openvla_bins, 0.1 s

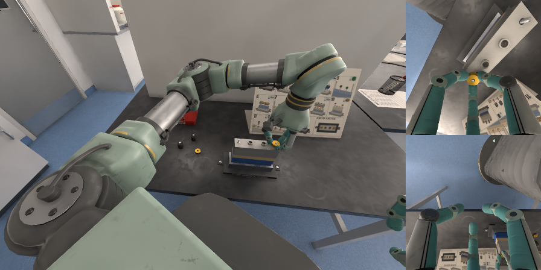R 344 181 242, 0 70 72, -80 -43 42, 41, tips 0 -29 146, 24 14 146, -24 14 146. L 242 25 483, 1 69 72, -87 -35 35, 19, tips 0 17 147, 16 -9 146, -14 -9 146. Base. Head 37 46. Camera 1333, 0 -69 -72

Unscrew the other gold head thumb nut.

128 128 128 128 128 128 73 128 128 128 128 128 128 128 128 128 128 128 128 128 123 123 7 128 128 128 128 128 128 128 128 128 128 128 128 128 128
